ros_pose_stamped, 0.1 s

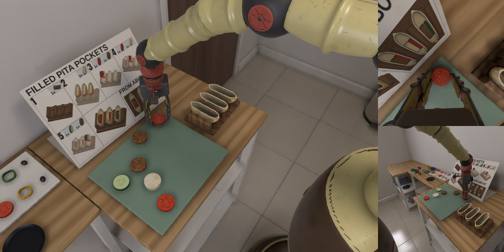R 725 207 841, 0 0 -100, -49 -87 0, 52. Camera 107 531 1635, 50 -38 -78, -60 -80 0
pose: {position: {x: 0.7252, y: 0.2068, z: 0.8407}, orientation: {x: 0.967, y: -0.255, z: 0.000, w: 0.001}}
gripper: {position: 0.0519}

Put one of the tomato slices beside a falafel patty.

pose: {position: {x: 0.7223, y: 0.2143, z: 0.8570}, orientation: {x: 0.957, y: -0.289, z: 0.000, w: 0.002}}
gripper: {position: 0.0478}
